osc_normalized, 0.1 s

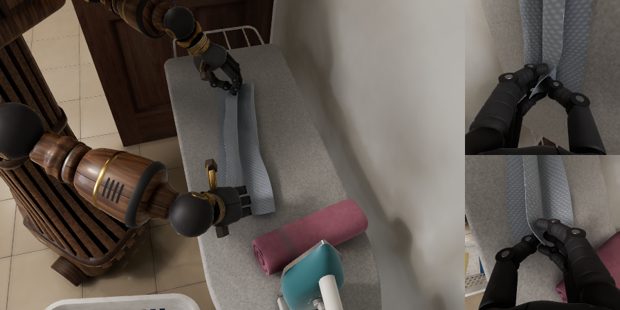R 662 43 930, 1 63 -78, 77 49 40, 0, tips 0 -8 146, 23 -1 145, 0 9 148, -23 -2 145. L 460 358 927, 54 22 -81, -72 -37 -58, 0, tips 0 7 145, 23 0 145, 0 -9 148, -23 2 145. Camera 885 -338 1719, -31 50 -81, 85 53 0

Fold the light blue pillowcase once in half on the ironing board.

[-0.035, -0.018, -0.026, 0.004, 0.003, 0.005, 1.00, 0.000, 0.000, 0.000, 0.000, 0.000, 0.000, 0.000, 0.000, 0.000, 0.000, 0.000, 0.000, -0.034, -0.007, -0.035, 0.000, 0.000, 0.000, 1.00, 0.000, 0.000, 0.000, 0.000, 0.000, 0.000, 0.000, 0.000, 0.000, 0.000, 0.000, 0.000]
